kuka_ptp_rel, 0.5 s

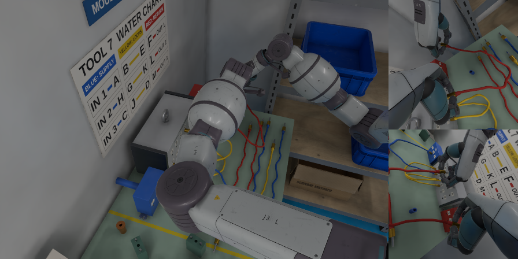R joints 19 34 9 106 50 -79 -55, 645 -450 197, 33 -27 -91, 63 78 0, 1, tips 24 42 133, 28 71 135, 9 56 79. L joints 78 3 -85 85 52 -76 16, 618 -254 186, 7 36 -93, -49 83 28, 1, tips 26 -42 133, 27 -71 134, 9 -56 79. Torso joints 569. Base. Camera 284 456 961, 37 -58 -73, -85 -53 0

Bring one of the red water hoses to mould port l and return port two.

R: PTP_REL {A1 0.58, A2 -1.25, A3 -3.12, A4 -7.13, A5 1.00, A6 6.31, A7 -7.76}
R: GRIP(0.5)
L: PTP_REL {A1 -3.11, A2 -9.12, A3 -0.58, A4 -26.06, A5 8.35, A6 4.27, A7 -23.26}
L: GRIP(0.0)
